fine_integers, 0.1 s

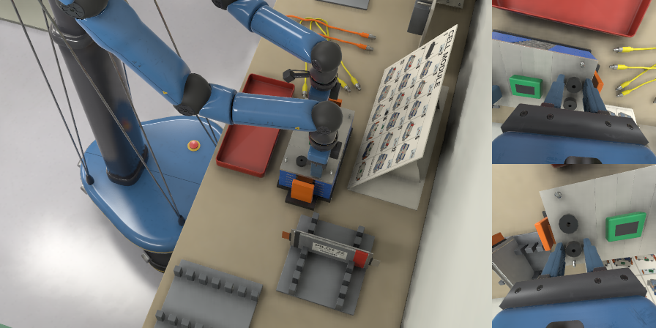R 596 -168 120, 0 0 -100, 1 100 0, 37. L 551 0 121, 0 0 -100, 1 100 0, 37. Base. Camera 704 -1035 1677, -16 46 -87, 95 31 -2
59555,-16804,12038,156,31408,-46,3662,55089,-37,12085,-112,-31415,24,3695,0,0,0

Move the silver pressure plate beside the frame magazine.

59579,-16807,12200,157,31395,-45,3662,55016,-60,12249,-125,-31419,28,3695,7,9,2
